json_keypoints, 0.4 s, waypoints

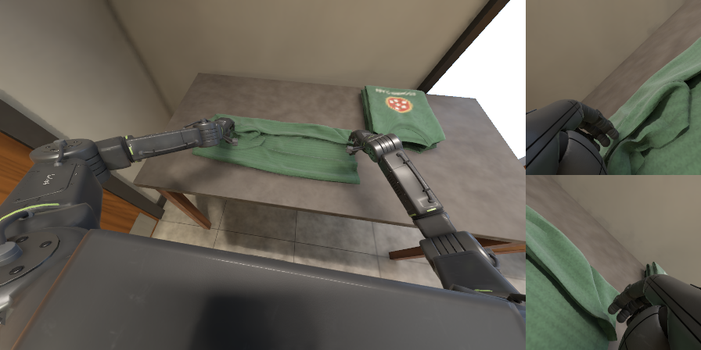R 624 -269 36, 21 0 -98, 98 0 21, 50, tips 13 8 105, 18 71 105, 3 70 106, -10 71 102, -23 73 92. L 597 221 48, 26 0 -96, -96 0 -26, 50, tips 13 -8 104, 18 -71 106, 4 -71 105, -11 -71 102, -23 -73 92. Base. Camera 120 11 585, 50 8 -86, 16 -99 0
{"right": {"points": [598.1, -268.8, 153.3, 589.7, -268.7, 28.6, 657.9, -268.8, 43.5], "thumb": [12.7, 8.0, 104.7], "index": [17.8, 70.6, 105.3], "middle": [2.9, 70.2, 105.5], "ring": [-10.2, 71.2, 102.2], "little": [-23.1, 72.9, 91.6]}, "left": {"points": [565.6, 221.7, 164.0, 563.2, 221.6, 39.0, 631.0, 221.3, 57.4], "thumb": [12.9, -7.9, 104.2], "index": [17.9, -70.6, 105.5], "middle": [3.6, -70.8, 105.1], "ring": [-10.5, -71.1, 102.5], "little": [-23.0, -72.7, 91.5]}, "base": [0.0, 0.0, 0.000]}

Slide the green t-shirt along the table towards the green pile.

{"right": {"points": [604.6, -261.3, 210.7, 586.3, -264.2, 87.2, 654.5, -253.0, 96.5], "thumb": [12.6, 7.7, 104.8], "index": [17.6, 71.0, 105.4], "middle": [3.0, 70.6, 106.1], "ring": [-10.2, 71.3, 102.2], "little": [-23.0, 72.4, 91.3]}, "left": {"points": [562.9, 219.8, 219.8, 548.1, 224.6, 95.8, 614.7, 205.7, 106.9], "thumb": [12.9, -7.5, 104.1], "index": [17.8, -70.0, 105.7], "middle": [3.6, -71.0, 105.1], "little": [-22.7, -72.5, 91.3]}, "base": [-0.1, -0.1, 0.000]}
